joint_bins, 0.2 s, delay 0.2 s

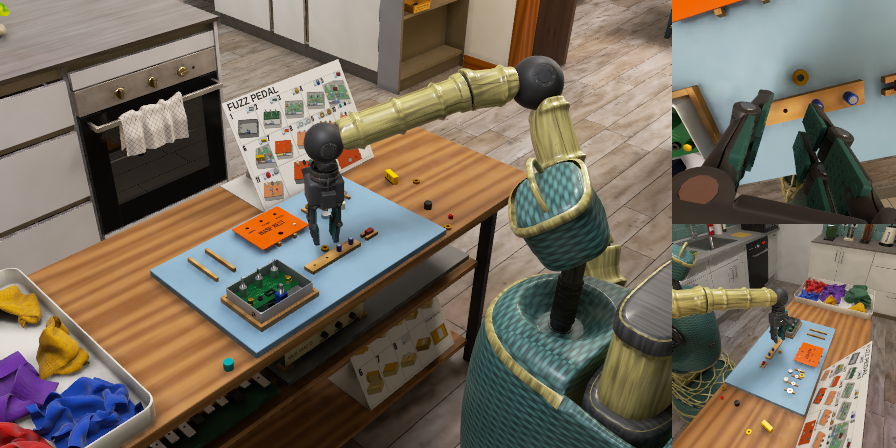R joints 143 17 59 101 -41 -75 91, 628 63 97, 0 1 -100, -48 -87 -1, 32. Torso joints 280. Base. Camera -418 999 1080, 60 -56 -57, -68 -73 0

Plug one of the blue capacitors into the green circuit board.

126 131 127 130 126 128 122 74 128 128 128 128
